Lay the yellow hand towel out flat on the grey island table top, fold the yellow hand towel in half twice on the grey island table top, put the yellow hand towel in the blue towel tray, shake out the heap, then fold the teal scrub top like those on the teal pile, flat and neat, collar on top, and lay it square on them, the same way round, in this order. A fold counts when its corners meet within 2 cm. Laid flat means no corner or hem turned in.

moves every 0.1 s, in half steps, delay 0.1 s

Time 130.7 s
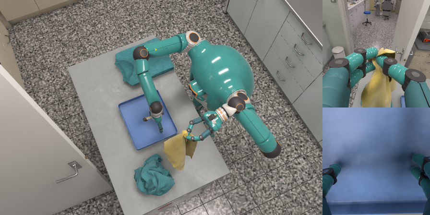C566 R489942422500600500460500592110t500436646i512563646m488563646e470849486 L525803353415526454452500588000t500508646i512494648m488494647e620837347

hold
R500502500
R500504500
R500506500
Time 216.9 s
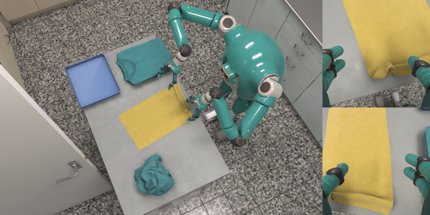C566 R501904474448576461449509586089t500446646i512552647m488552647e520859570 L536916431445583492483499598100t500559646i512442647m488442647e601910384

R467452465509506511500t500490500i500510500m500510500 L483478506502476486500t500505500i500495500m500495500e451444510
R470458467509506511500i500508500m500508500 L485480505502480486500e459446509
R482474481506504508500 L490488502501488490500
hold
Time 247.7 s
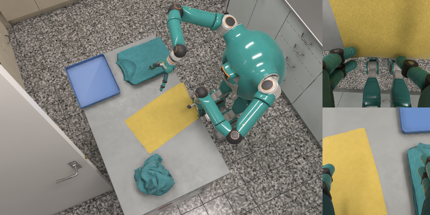C566 R490883468444579475460501592126t500425646i512574646m488574646e520847556 L554944443500600499460501592059t500539645i512462647m488462647e594894381

L499494501
L497482500
L496472499
L496470499i500501500
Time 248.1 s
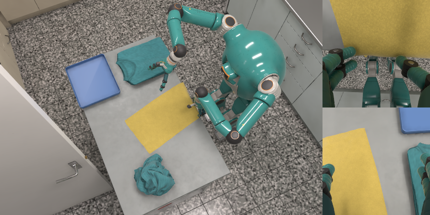C566 R490883468444579475460501592126t500425646i512574646m488574646e520847556 L554942443501600500460500592060t500539645i512461647m488462647e594893381

L497470497
L497470497e494470497
L484468488496500507500e497450492
L466468472492500517500
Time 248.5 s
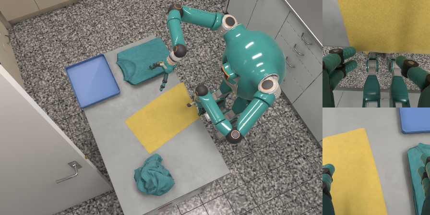C566 R490883468444579475460501592126t500425646i512574646m488574646e520847556 L553935443500600500460500592060t500539645i512462647m488462647e593885380

L454466464491500522500
L451466461490500523500
L451464461490500523500
L452466464491500525500
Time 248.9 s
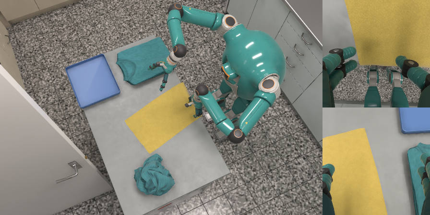C566 R490883468444579475460501592126t500425646i512574646m488574646e520847556 L543927435484598492460500592060t500539645i512462647m488462647e595879378

L452468464490500526500
L453468460488500525500
L466476469492500517500
hold
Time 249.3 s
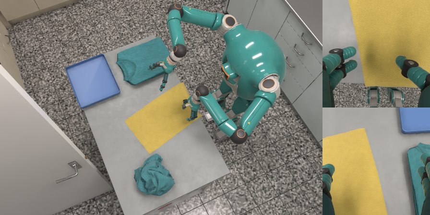C566 R490883468444579475460501592126t500425646i512574646m488574646e520847556 L533921427469594486460500592060t500539645i512462647m488462647e596876376

hold
hold
hold
L512522516506500487500
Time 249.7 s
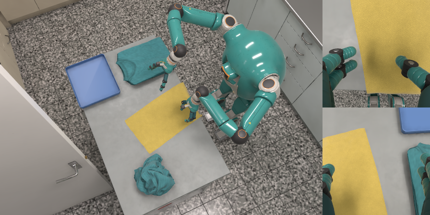C566 R490883468444579475460501592126t500425646i512574646m488574646e520847556 L531920426466593485460500592060t500539645i512462647m488462647e597876376

L523544531510500474500
L527554538513500468500
L527552538513500468500
L530552538513500468500
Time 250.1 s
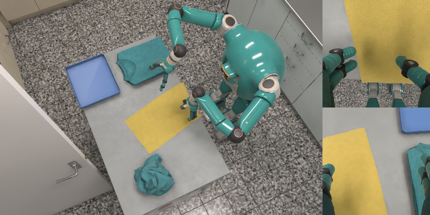C566 R490883468444579475460501592126t500425646i512574646m488574646e520847556 L537930433486599493460500592060t500539645i512462647m488462647e593881380

L529550534513500471500
L518540522509500481500
L506528508
L500522503
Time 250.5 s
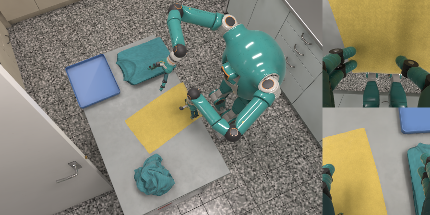C566 R490883468444579475460501592126t500425646i512574646m488574646e520847556 L541939438500600500460500592060t500539645i512462647m488462647e591887383

L499520501
L499522501
L500520500
L500512500
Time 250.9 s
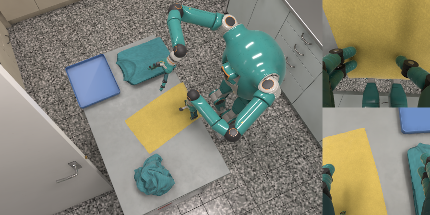C566 R490883468444579475460501592126t500425646i512574646m488574646e520847556 L541943439500600500460500592060t500539645i512462647m488462647e591889383

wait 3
L500502500
hold
L500504500m500499500
hold
hold
L500502500
hold
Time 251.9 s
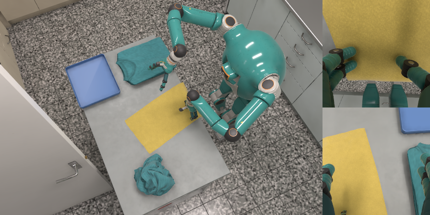C566 R490883468444579475460501592126t500425646i512574646m488574646e520847556 L541944439500600499460501592060t500539645i512462647m488462647e591889383

hold
L494502497
L487502494
L481502491
L478502491
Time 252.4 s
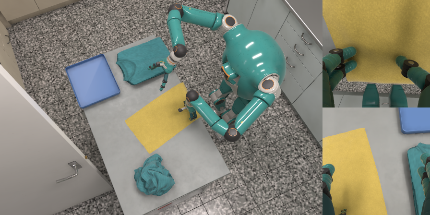C566 R490883468444579475460501592126t500425646i512574646m488574646e520847556 L539944438500600499460501592060t500539645i512462647m488462647e590889384

L478502491
L480502493
L480502493
L478502491
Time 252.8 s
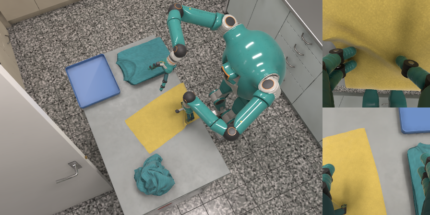C566 R490883468444579475460501592126t500425646i512574646m488574646e520847556 L535944436500600500460500592060t500539645i512462647m488462647e589889385

L478502491
L480502490
L481502491
L480502493m500501500
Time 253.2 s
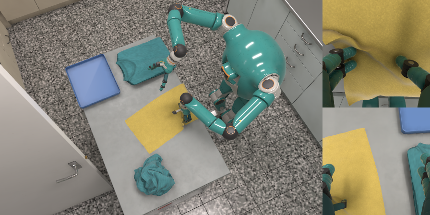C566 R490883468444579475460501592126t500425646i512574646m488574646e520847556 L531944434500600500460501592060t500539645i512462647m488461647e588888386

L484502494
L490502496
hold
L500502500
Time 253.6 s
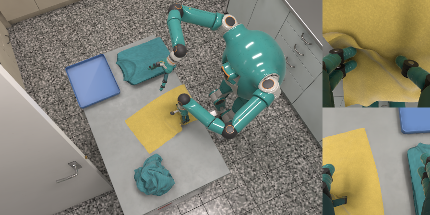C566 R490883468444579475460501592126t500425646i512574646m488574646e520847556 L528944433500600500460501592060t500539645i512462647m488462647e587888387

hold
L500498500
L500486500
L500472500
L500464500
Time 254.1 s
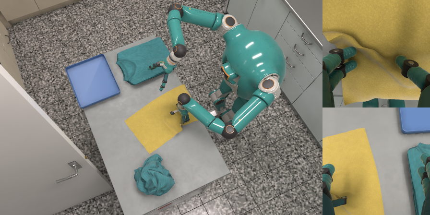C566 R490883468444579475460501592126t500425646i512574646m488574646e520847556 L528941433500600500460500592060t500539645i512462647m488462647e586886387

L504468501500498503500
L519480506496492513500
L533492511493486526500
L542498514493484531500
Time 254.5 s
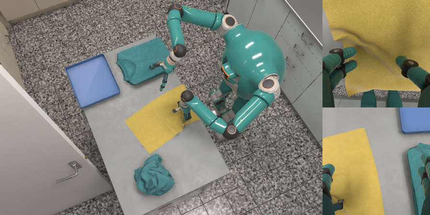C566 R490883468444579475460501592126t500425646i512574646m488574646e520847556 L532936434490599497455499589060t500539645i512462647m488462647e590884383

L543498515495484533500
L542496516496482531500
L540496515494482530500
L540498515493484531500
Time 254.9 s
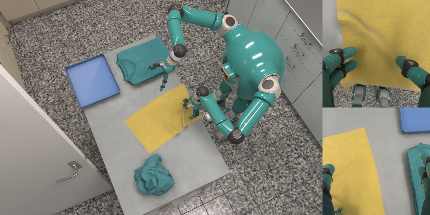C566 R490883468444579475460501592126t500425646i512574646m488574646e520847556 L540935438467594490445490583060t500539645i512462647m488462647e595886378

L540500515493484531500
L540498515493482531500
L536500514494484527500e489510512
L520500510497492516500
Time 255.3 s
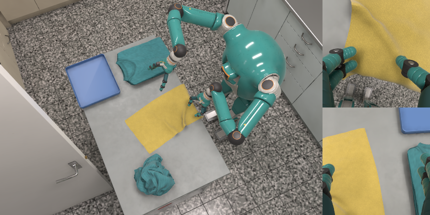C566 R490883468444579475460501592126t500425646i512574646m488574646e520847556 L547935440450585481440482578060t500539645i512462647m488462647e596890379

hold
L500500500500500500500
hold
hold
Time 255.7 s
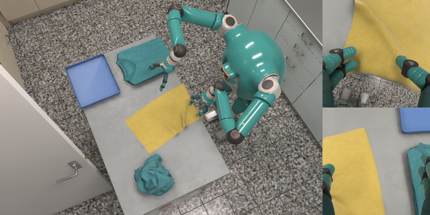C566 R490883468444579475460501592126t500425646i512574646m488574646e520847556 L549934441447582479439480576060t500539645i512462647m488462647e595890380

hold
L508512494
L516522488
L521526486
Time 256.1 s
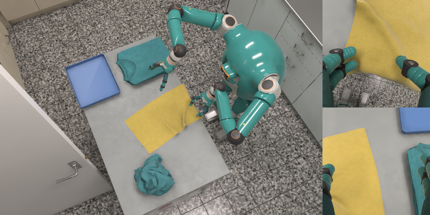C566 R490883468444579475460501592126t500425646i512574646m488574646e520847556 L550937440447582479439480576060t500539645i512462647m488462647e597891379

L518524486
L512516492
hold
L500500500
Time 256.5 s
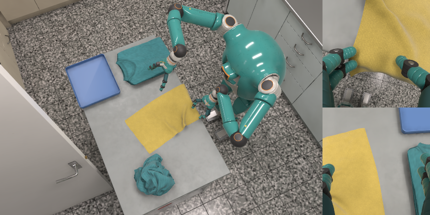C566 R490883468444579475460501592126t500425646i512574646m488574646e520847556 L553940438447582479439480576060t500539645i512462647m488462647e600893377

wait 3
L500502500
L500504500
L500508500
L499508499
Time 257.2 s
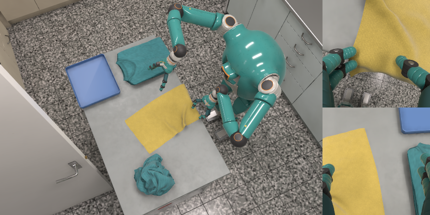C566 R490883468444579475460501592126t500425646i512574646m488574646e520847556 L553941438447582479439480576060t500539645i512462647m488462647e600893377

L499506499
L497506500
L500500500m500499500
hold
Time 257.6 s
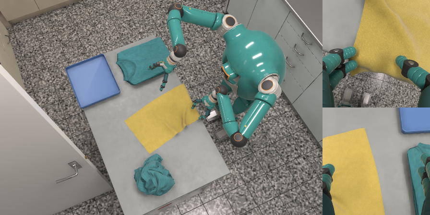C566 R490883468444579475460501592126t500425646i512574646m488574646e520847556 L553941438447582479439480576060t500539645i512462647m488462646e600894377

hold
hold
hold
hold
L497490500
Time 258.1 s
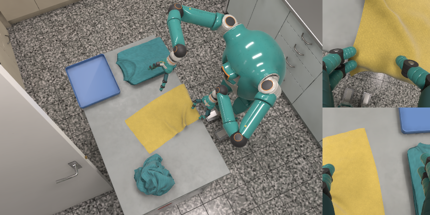C566 R490883468444579475460501592126t500425646i512574646m488574646e520847556 L553941438447582479439480576060t500539645i512462647m488462646e600894377

L494478500m500500501
L494474500
L493476496500500497500
L481474485502498489500
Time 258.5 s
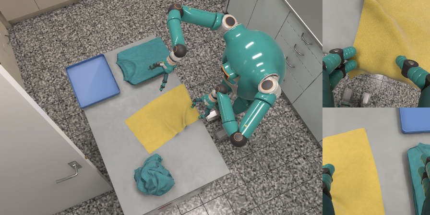C566 R490883468444579475460501592126t500425646i512574646m488574646e520847556 L552937438447582479439480576060t500539645i512462647m488462647e599890377

L466468475505496477500m500500499
L463468469507496471500
L464468468507498471500
L466468469507498471500
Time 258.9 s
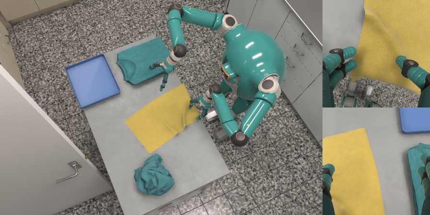C566 R490883468444579475460501592126t500425646i512574646m488574646e520847556 L547932433460589481435487574060t500539645i512462647m488462646e599884375

L465468471507496471500
L465468471507496471500
L466470472507498474500
L479482484506500484500
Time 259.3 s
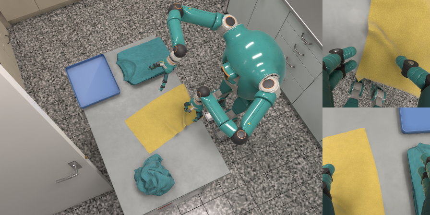C566 R490883468444579475460501592126t500425646i512574646m488574646e520847556 L539924426483598486431498572060t500539645i512462647m488462646e596877377

L494494495
hold
hold
R504514496498514493500t500504500i500496500m500496500 L497500494500484500500t500499500i500501500m500501500
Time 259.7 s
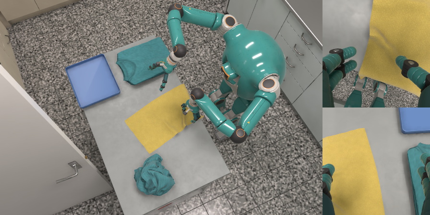C566 R490883468444579475460501592126t500425646i512574646m488574646e520847556 L537923425487598488431500573060t500539645i512462647m488462646e595876377

R507526490496526486500t500504501i500497501m500497501 L495498490503470500500
R506532487496532483500t500503500i500497500m500497500 L494498489504466498500t500496500i500503500m500503500
R507530490495532485500t500508500i500495500m500495500 L495498487504466498500t500499500i500502500m500502500
R508530491495532485500t500505500i500491500m500496500 L494498489506464500500t500495500i500504500m500504500
